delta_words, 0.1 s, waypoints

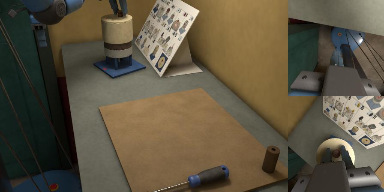R -98 310 1201, 17 90 39, 92 0 -40, 31. L -407 412 1103, 0 100 0, 28 0 -96, 0. Base. Camera 1406, 0 51 86, 100 1 0

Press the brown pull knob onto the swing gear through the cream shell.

R down 1 tipaway 0 L right 1 tipright 1 B500500500
